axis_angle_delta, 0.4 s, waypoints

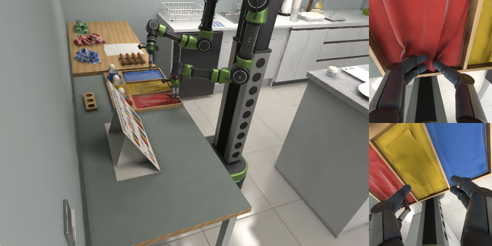R 432 -263 952, 0 0 -100, -37 -93 0, 79, tips 0 -49 146, 12 47 147, -12 47 147. L 342 -61 827, -2 -7 -100, -18 -98 7, 13, tips 0 15 145, 12 -15 146, -12 -15 146. Base. Camera 875 1280 1685, -34 -73 -60, -93 37 8

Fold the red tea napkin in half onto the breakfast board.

right position: 0.0 0.0 0.0; gripper: 7.9; thumb: 0.0 0.0 0.0; middle: 0.0 0.0 0.0
left position: 0.2 0.5 0.0; rotation: -1.00 0.08 0.00 0.7; gripper: 0.0; thumb: 0.0 -2.3 -1.1; index: 0.0 1.8 -0.7; middle: 0.0 1.8 -0.7
base: 0.0 0.0 0.0
